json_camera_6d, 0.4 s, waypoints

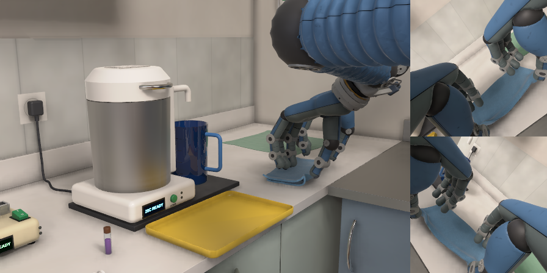R 334 38 1321, -13 95 29, -95 -20 22, 48, tips 27 38 198, 37 112 200, 7 112 199, -22 112 194. L 253 71 1175, -14 95 29, 71 29 -63, 48, tips 27 -38 198, 37 -112 200, 7 -112 199, -22 -112 193. Camera 371, -1 -98 -21
{"right": {"position": [0.334, 0.038, 1.321], "rotation": [-0.265, 0.243, -0.933, -0.955, -0.201, 0.219], "gripper": 0.048, "thumb": [0.027, 0.038, 0.198], "index": [0.037, 0.112, 0.200], "middle": [0.007, 0.112, 0.199], "ring": [-0.022, 0.112, 0.194]}, "left": {"position": [0.253, 0.071, 1.175], "rotation": [0.686, -0.118, 0.718, 0.714, 0.294, -0.635], "gripper": 0.048, "thumb": [0.027, -0.038, 0.198], "index": [0.037, -0.112, 0.200], "middle": [0.007, -0.112, 0.199], "ring": [-0.022, -0.112, 0.193]}}

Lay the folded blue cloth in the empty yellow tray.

{"right": {"position": [0.315, 0.024, 1.330], "rotation": [-0.251, 0.206, -0.946, -0.968, -0.040, 0.248], "gripper": 0.049, "thumb": [0.027, 0.037, 0.198], "index": [0.037, 0.112, 0.200], "middle": [0.007, 0.112, 0.200], "ring": [-0.022, 0.113, 0.194]}, "left": {"position": [0.232, 0.056, 1.183], "rotation": [0.675, -0.164, 0.719, 0.737, 0.136, -0.662], "gripper": 0.048, "thumb": [0.027, -0.037, 0.198], "index": [0.037, -0.112, 0.200], "middle": [0.007, -0.112, 0.200], "ring": [-0.022, -0.113, 0.193]}}
